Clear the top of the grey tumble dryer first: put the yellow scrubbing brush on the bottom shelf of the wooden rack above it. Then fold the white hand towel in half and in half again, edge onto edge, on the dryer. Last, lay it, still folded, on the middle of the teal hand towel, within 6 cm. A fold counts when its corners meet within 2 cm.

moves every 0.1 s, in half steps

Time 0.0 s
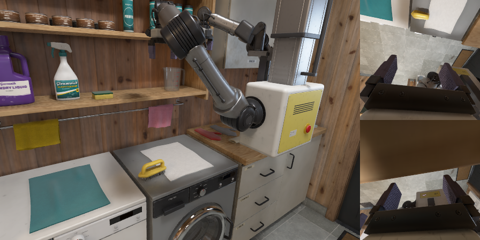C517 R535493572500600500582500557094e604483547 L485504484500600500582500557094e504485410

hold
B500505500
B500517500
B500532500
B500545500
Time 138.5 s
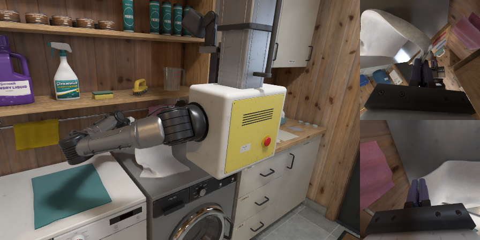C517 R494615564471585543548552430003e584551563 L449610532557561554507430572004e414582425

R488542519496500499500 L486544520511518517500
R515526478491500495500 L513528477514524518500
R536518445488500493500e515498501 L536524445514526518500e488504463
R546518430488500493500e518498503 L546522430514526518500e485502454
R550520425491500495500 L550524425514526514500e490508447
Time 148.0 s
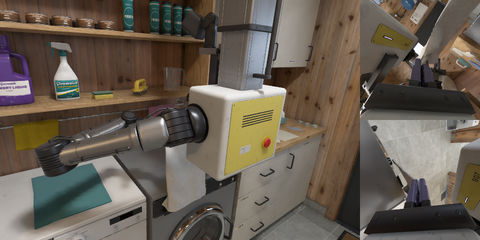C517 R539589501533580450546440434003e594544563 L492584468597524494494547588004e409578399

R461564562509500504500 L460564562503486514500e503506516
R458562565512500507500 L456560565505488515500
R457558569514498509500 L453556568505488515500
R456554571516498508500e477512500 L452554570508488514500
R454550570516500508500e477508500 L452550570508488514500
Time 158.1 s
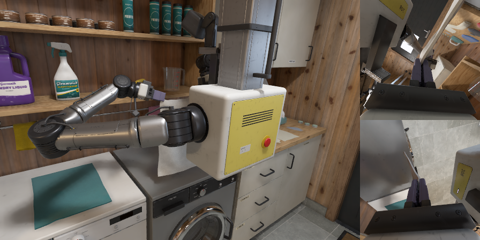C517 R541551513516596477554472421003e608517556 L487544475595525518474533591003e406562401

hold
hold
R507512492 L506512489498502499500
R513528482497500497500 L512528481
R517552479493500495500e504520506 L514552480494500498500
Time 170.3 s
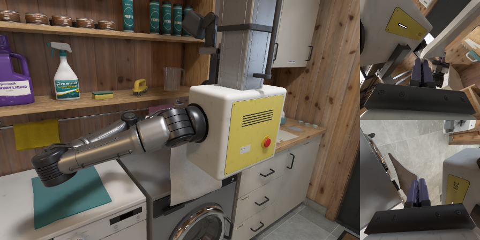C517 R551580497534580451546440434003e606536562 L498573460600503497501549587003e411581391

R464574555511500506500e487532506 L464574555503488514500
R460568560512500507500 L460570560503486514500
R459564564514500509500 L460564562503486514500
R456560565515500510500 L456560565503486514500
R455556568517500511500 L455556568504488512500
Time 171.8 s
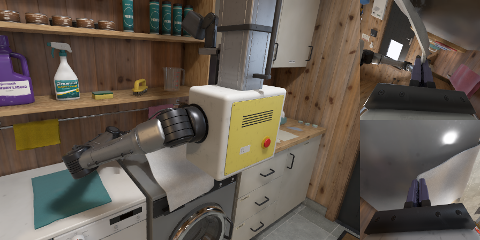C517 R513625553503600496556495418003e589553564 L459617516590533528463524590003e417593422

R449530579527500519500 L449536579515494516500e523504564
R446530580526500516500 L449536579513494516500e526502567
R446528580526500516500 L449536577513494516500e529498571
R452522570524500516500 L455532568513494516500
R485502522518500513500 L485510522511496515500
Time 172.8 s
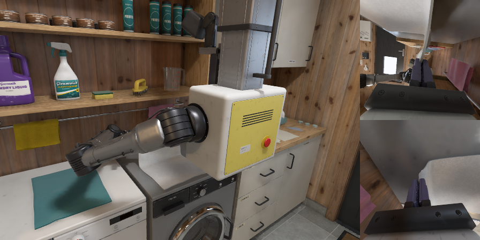C517 R507628561482595526554531422003e592555564 L453622524578548541455497589003e417593421

R551506421512500507500 L553502417514500520500e477480421
R551516423514500509500 L552516419513500522500
R548526428515500510500 L550530425513498522500
R547538432516500508500 L548540428513498522500
R537542441514502508500e500548496 L540544438510498519500
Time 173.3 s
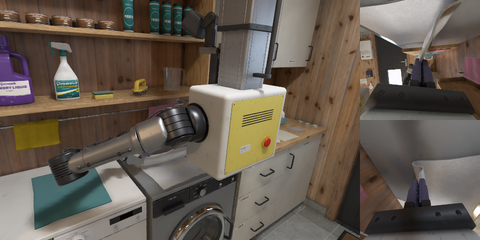C517 R523633539473588539550547428003e599563563 L469628502565558549457475587003e413589403

R530540454511502506500e496544494 L532544450509498516500
R520532469509500505500e498540493 L522536464507498511500
R517524479507500505500e500530494 L516524474503498508500
R509512488 L508512486502500505500
R503504499
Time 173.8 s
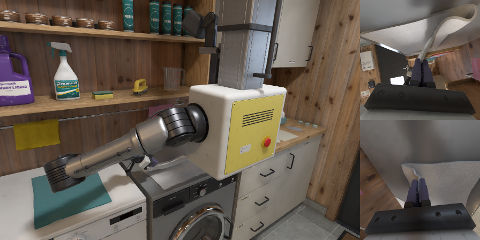C517 R529640530469584544547554431003e599571562 L475636494559561553459467585003e414591397

L498500499
hold
R503502499 L501502496
R507510492501500498500 L510510485500498504500
R515518482499500497500 L520520469502498507500
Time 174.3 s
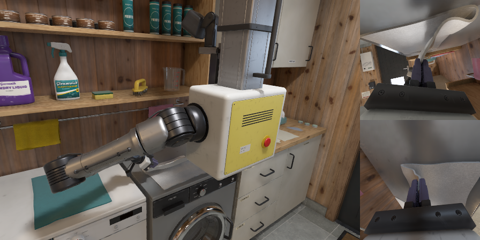C517 R529641530469584544548554431003e599572561 L476637492558562553459466584003e415591396

R521528472 L530528454502498507500
R527534468497500497500 L538536446503496510500
R529536464497500497500e499530491 L538540444502496511500
R527534463496500499500e459496502 L538540446503496510500
R522530465e394444514 L530534454501496509500
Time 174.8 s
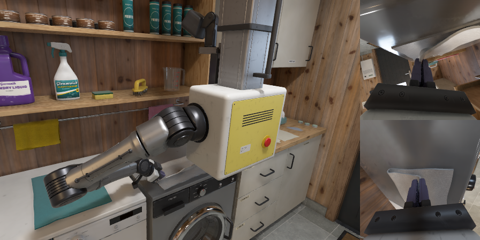C517 R536650520470586542549551429003e596577560 L486647479551565556460460583003e419597387

R517522477499500497500e358418508 L522528465501498509500
R512514490e389436499 L514520475
R510510495500502496500e435472490 L511514483499498504500
R508506497e472492494 L509508488
Re493500497
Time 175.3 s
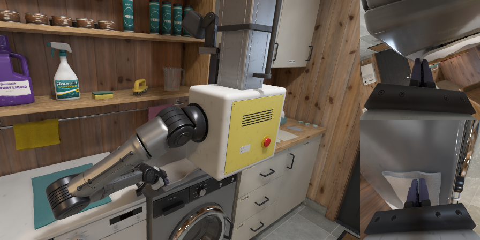C517 R539654517471587541549550429003e572565560 L490651474547567558461457582003e423602382

L500506496498500499500
hold
hold
R500490504e519498505 L497490503
R499476508e541498509 L492474510
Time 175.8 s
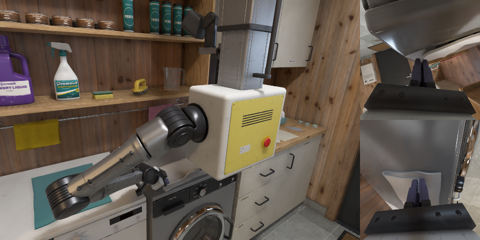C517 R539653517472587541549550429003e574565560 L490650474548567557461458582003e422601382

R497464514498500499500e550488510 L488460519
R494458515498500499500e546482509 L488454519
R499464508e535490505 L499460504
R506480496e529508502 L509474486
R511506487e523534496 L516506474
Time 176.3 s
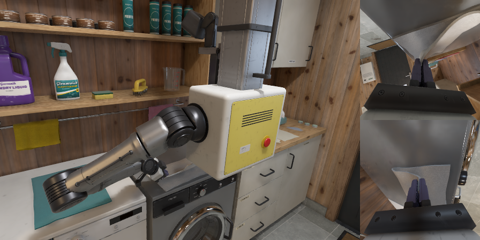C517 R538644518472587540549549428003e584563562 L490641476548567557461458582003e420598384

R511528487501500498500e526554493 L518532475
R509538488e522554493 L512542479
R507536492500500500500e481518495 L508538484
R503526493e430476497 L504530489
R501516498e412458495 L501520492
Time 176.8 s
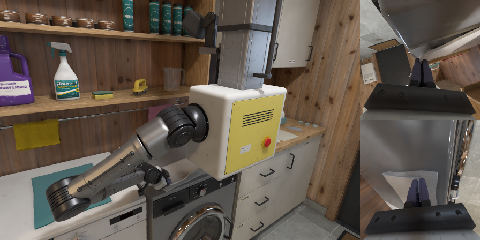C517 R541653515472587539550548428003e581569561 L493650471548567557461458582003e423602381

R501508503e442468495 L500510496
hold
hold
hold
L500500500500500500500
hold
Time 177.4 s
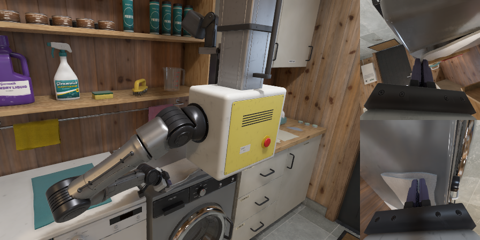C517 R541654515472588539550548428003e574565560 L494651471548566558461458582003e424602380

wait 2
R502500501501502498523 L501502498500500500521
hold
R500502500500500500500 L498500499
hold
R500500500
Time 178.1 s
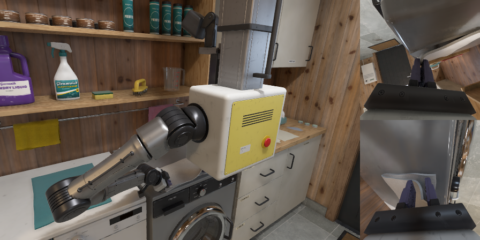C517 R541654515472588540550548428026e574565560 L493651471548566557461458582009e424602380

hold
hold
L502500501
L500500500500500500505
R504490495e515506501 L497492492497498501500
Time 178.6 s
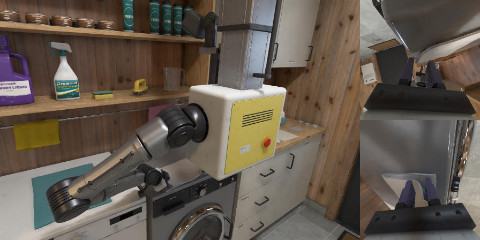C517 R541653515472587540550548428026e574565560 L493651471548567557461458582029e424602380

R507478488500500500507e526510504 L490482486497498501508
R511466483497500497500e537506505 L486472482497502503500
R511458483493500495514e543500505 L483464483494502504506
R506460489486500491500e546486509 L486462492486504508500
R503470497478500485508e548476508 L492468503481508512507
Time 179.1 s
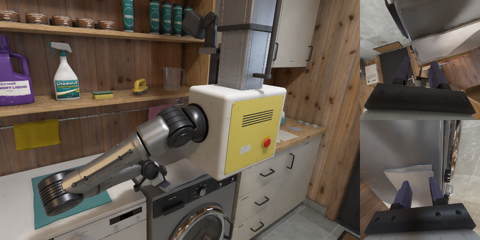C517 R543644511478592533552539424045e584565562 L490642467545573551464463586047e420596379

R500474504474500484500e551472506 L495472513477510515500
R499474504474500484505e547476505 L495472513475508514504
R497476501478500485500e539484504 L495474509478508513500
R497480501481500488503e530492499 L496478505481508510500
R497486501484500492500e523492500 L496484505486504508500
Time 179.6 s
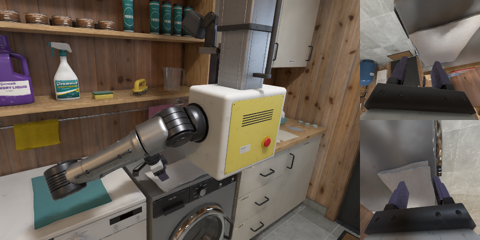C517 R543637512491599512556515419056e595560563 L488635469539586531475478594054e416594393

R499490502489500494500 L498488506492502505500
R500494500495500496500 L499492502495502502500
L500498500497502501503
hold
L500500500
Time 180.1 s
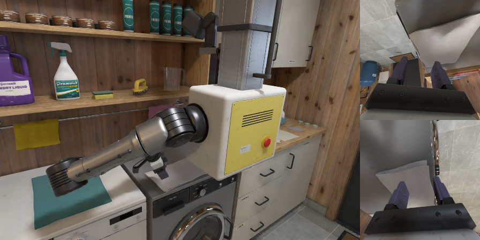C517 R543636512494599509556511418056e596558564 L488634470538588528476480595054e416594396

R500500500
hold
hold
R493500512500490500500 L507502505499506504500
R484498526500478500497 L515502510497514507500
R474496541500468500500 L523500517498524512500
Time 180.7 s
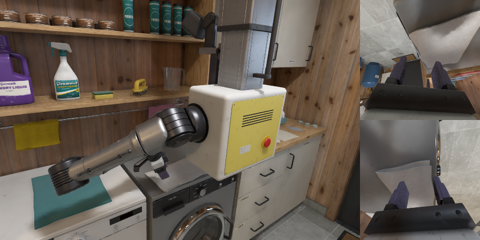C517 R541636515493599508563511423056e597556564 L490634471537590525482481596057e416595400

R466496551499460502500 L526500521497530514500
R460496555499452502500 L530502522496532516500
R459496557499450502500e506488500 L534502523496534518500
R461498558501450503497 L536502524495536519500
R464500555501448503495 L535502526496536518500
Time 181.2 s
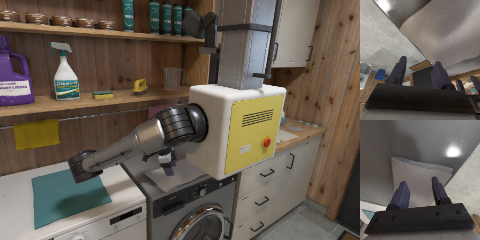C517 R530636530489599504589512457050e597551564 L498635477528595511515485598057e421599423

R466500549502448501500 L537502527496536518500
R469502544500448500500 L542504531496536518500e538494598
R473506539499448502500 L557508543496536518500
R476510536501450503500 L571512555496536518500
R483512528501452503500 L584514562496534518500
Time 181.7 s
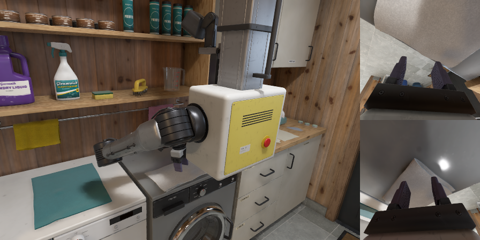C517 R522637541487599499599513504048e593548564 L512637488513599499550495587057e434599451

R488516521500452500500e501526503 L587518563496532516500
R490518515500454500500e499528502 L587518565498532516500
R492520510501456503500e491514501 L585518564498532516500
R493516508501458503500 L580516560497528514500
R495514507499462502500 L571516555498526512500
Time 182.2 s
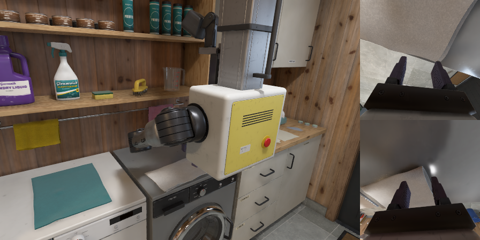C517 R519641545488599493588514545048e592552564 L535642506496600493573507568057e462596476

R495522507500472500500 L553520541498520510500
R496530505502482501500 L536524529500514506500
R497530501502490501500 L517528513
R498526499 L505528504500502500500
R498514499 L500518500
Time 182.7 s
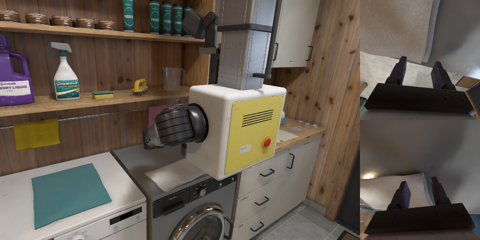C517 R518648546489599492579514559048e589556564 L543648513490599492580512559057e474597481

R500504500
hold
hold
R497516497 L499516497
R494532493 L499532497e501508496
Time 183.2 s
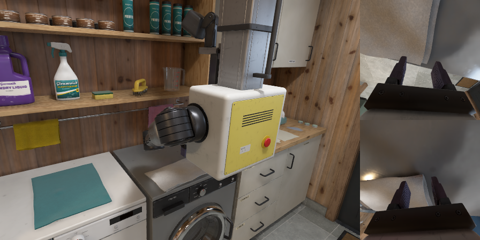C517 R518650546489599492579514559048e589557563 L544650513491599493580512559057e474598481

R495538492 L499538497
R497534497 L501532498
R500524500 L503524499
R500516500500500500490 L500516500500500500489
hold
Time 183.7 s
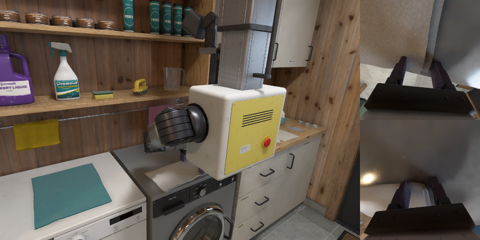C517 R517657545489599492580514559048e586562563 L544657512490599493580512559057e476600480

R498508499499500502481 L496508499500500500478
R494508498499500504500 L493508495499500502500
R488508491495500507476 L489508494496500505467
R487506489495500509500 L483506487495500509500
R489506489495500509490 L483506487495500509490
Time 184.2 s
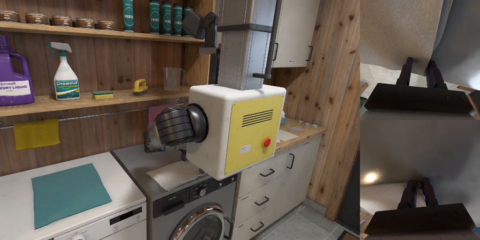C517 R515657545485598489579518558019e587563563 L542658512487599491579515559028e475600480

R493506491495500509490 L487506489492500510490
R493506491495500509493 L487506489489500511490
R493504491496500505495 L487506489493500508490
R493504491499500502495 L488506487497500503490
R491504490500500500500 L486506486499500502490
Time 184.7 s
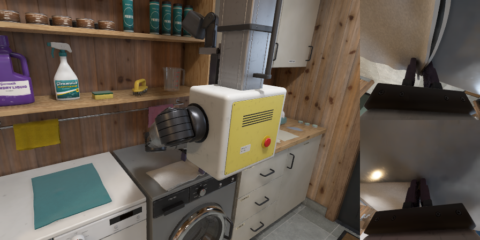C517 R514657543480597486578524558007e588565563 L540657510481597486578523558019e476599480

L492504493499500502491
L497504497499500502491
L497504497500500500491
L499504497498500499493
L500506496498500499494
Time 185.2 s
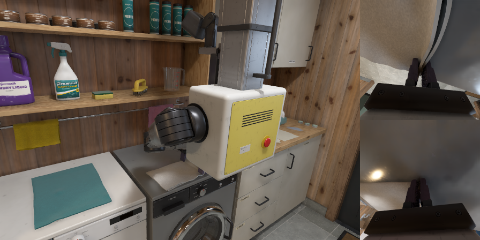C517 R513657543480597485578524558007e587565563 L539657509481597486578524558013e475599480

L500504496500500500494
L498506495
hold
hold
R498498495e491488501 L496496494
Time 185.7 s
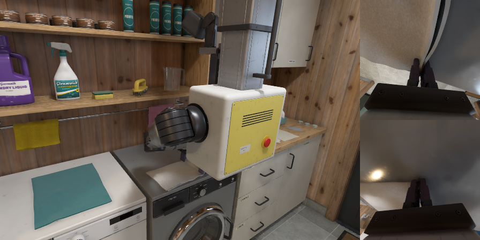C517 R513657543480597485578524557007e587565563 L539657509480597486578524558008e475599480

R496486494503500499500e491486501 L495486492499498497500
R489468489504500495500e487478501 L487470489502498494500
R485458488505500493500e482468502 L483458487505500493500
R483458489505500493500 L483460489505500493500
R488470491505500493500 L488470493502500494500
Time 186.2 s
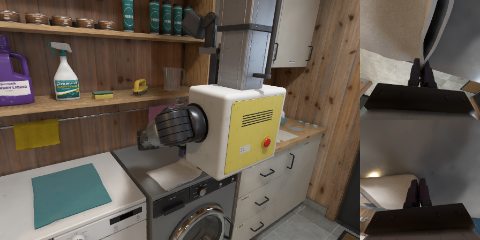C517 R510648540485598489579518558006e583558563 L535648507485598489579518559007e468597479

R495484496 L495484496501500496500
hold
R500500500
hold
R498500499 L499500497
R489492494501500496500 L492492493504500495500
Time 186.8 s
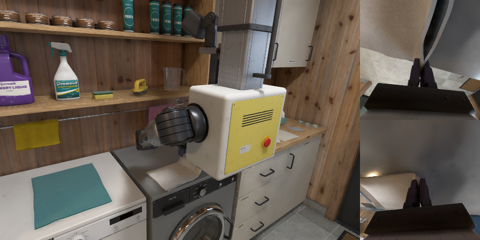C517 R509647540486598490579517559006e582557563 L535647506486599490579517559007e466596479

R482482487504500495500 L482484487506500489500
R468472477505500491500 L465472478511500483500e437490474
R459466472507500488500 L459464472515500478500
R452464469509500486500 L453464467517500477500
R451468465510500485500 L451470465519500473500
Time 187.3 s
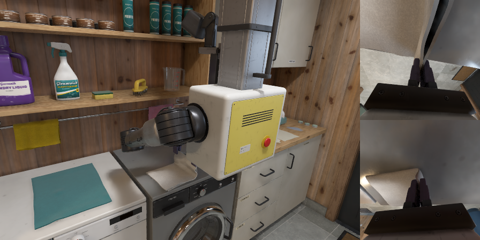C517 R501639533494600496580507559006e569551560 L526639500502600502580497560006e449595469

R453474465510500485500 L453476465519500473500
R453482467509500486500 L454482468519500473500
R456490470511500487500 L456490469519500473500
R456496469509500486500 L456496469519500473500
R455502466509500488500e432500464 L454504468519500473500
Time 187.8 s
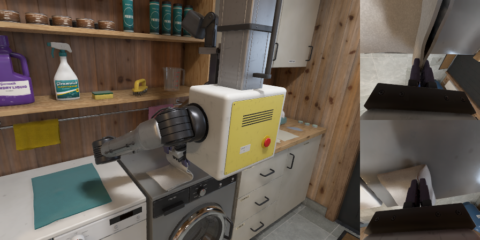C517 R488635524508600505580491559005e549549552 L514635490527594521575466556006e428596445

R453508467508500490500e432504459 L454510468519500473500e442500382
R454514468508498490500 L456514469521500474490e450498383
R460518470508500490500 L458518469519500473500
R461520473507500492500 L462522471518500475500
R464526476505500493500 L463528473515500478500
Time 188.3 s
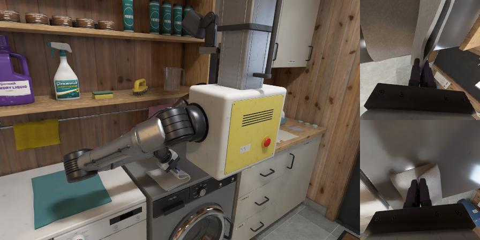C517 R476639515516598512579480558005e533553540 L502639482549579537564439547005e417595413

R471526481504500495500 L471524481511500483500
R481518488504500495500 L482518487509500488500
R491510495 L491510495
hold
hold
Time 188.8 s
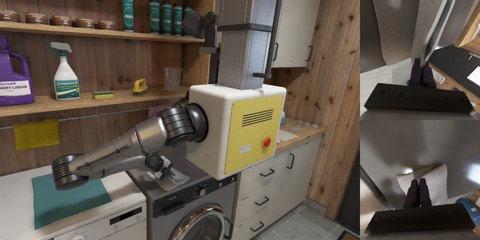C517 R472643512519597514578476558005e527557534 L497643478555572542558431543005e415593402

hold
R496506494501498496500 L498508495501498496500
R490516486505496493500 L496516488505496493500
R488526481507496492500e480532473 L494522483505496491500
R487530478507496494500e484546475 L493524480505496491500
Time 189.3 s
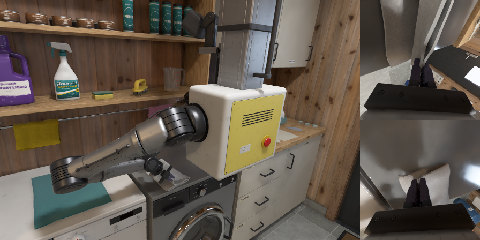C517 R470646509523596518576471559005e524561530 L497646476557569544555428543005e416594398

R489528483504496495500 L495524485
R492526486e492534482 L497522490
R495520492e501532492 L498516495
R496514494e502524494 L500512496
R499508497e503512499 L500506496
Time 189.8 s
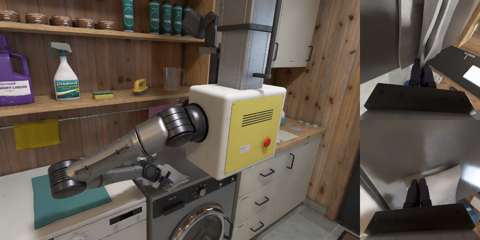C517 R468652506524595520574469559005e523570526 L496651474558567546553426542005e417595395

hold
hold
hold
R501502498 L500500496
R502502494500500500523 L496500488501500498511
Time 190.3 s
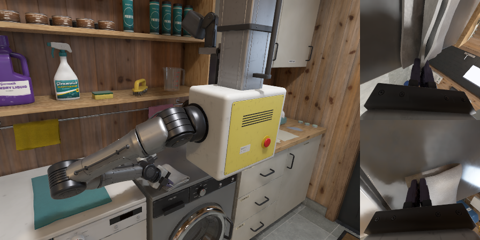C517 R468652505524595520574469559006e523570526 L495651473558567546553426542005e416595394

L496500488
R501500498499500502525 L497502492500500500513
R500492500 L492494493
R498480499500500500521 L486480491500500500509
R494468498499500502500 L482468487499500502500
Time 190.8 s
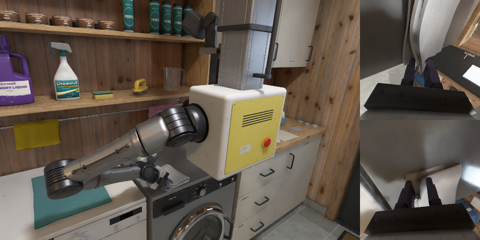C517 R469651505524595519574469559033e523569527 L493649470558567546552426542024e415592391

R494462498497500503511 L480466486495500507512
R497468501493500508500 L486472491488500515500
R500476504491500512508 L493484495483500521515
R502480505489502513500 L500488500483500523500
R500478504488502515505 L498488499483500523511e497500542
